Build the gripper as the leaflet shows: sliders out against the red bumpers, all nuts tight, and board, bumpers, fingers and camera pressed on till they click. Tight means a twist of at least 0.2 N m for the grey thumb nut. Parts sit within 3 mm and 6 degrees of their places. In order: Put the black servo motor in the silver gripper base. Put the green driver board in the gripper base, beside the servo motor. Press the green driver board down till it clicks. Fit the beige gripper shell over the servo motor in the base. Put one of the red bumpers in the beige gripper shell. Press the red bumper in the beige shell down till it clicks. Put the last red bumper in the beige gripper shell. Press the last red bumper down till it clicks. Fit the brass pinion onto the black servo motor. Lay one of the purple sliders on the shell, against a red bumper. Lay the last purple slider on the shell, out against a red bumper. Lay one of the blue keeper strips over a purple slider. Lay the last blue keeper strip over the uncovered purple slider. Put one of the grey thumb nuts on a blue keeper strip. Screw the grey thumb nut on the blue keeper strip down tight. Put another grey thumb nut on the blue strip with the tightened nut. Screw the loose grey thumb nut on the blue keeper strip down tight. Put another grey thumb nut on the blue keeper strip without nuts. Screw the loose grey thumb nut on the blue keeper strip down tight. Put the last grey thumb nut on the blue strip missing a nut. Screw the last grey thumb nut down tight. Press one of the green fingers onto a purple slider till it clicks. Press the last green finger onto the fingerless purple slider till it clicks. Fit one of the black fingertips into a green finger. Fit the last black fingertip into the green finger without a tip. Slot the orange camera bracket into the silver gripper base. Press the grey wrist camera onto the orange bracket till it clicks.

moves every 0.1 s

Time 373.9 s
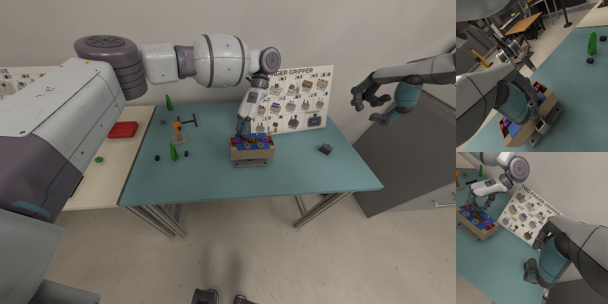C551 R595565338500600500473500596014t524534633i526582635m509554593e670531221 L517609367501600497531502595013t522459652i534427654m509425653e434538344 E511551

Lt499485496
L501500498t500493498i499503499m500503499
L501500498500499500500t500499500i500501500m500501500
Lt500499500i499500500m500500499
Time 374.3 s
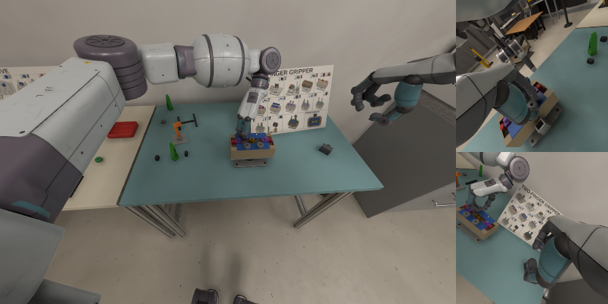C551 R595565338500600500473500596014t524534633i526582635m509554593e670531221 L517608367500600498530502595017t522462653i535426655m508423654e434538345 E511551

L501500499500495500500t500499500i500500499m500500499
L501500499500477500500t500499499i500499499m500499499e483502498
L501500499500457500500t500500499i500499500m500499500
L499498499500445500500t499501499i499497500m500497500e451504492
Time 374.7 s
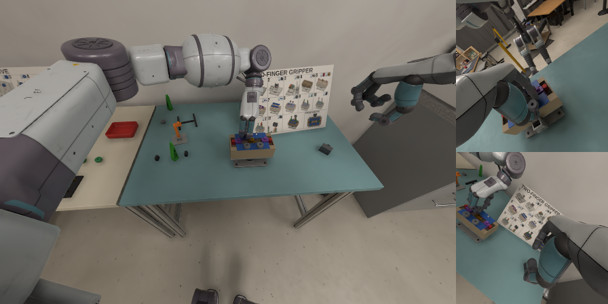C551 R595565338500600500473500596014t524534633i526582635m509554593e669531221 L517608367500600498491502600021t522464653i535423654m508422653e427539344 E511551

L498498499500441499500t499501499e442501488
L498497499500440498500m500499500
L498498499500441498500t501500499e437495480
L498499499500444498500t501500500
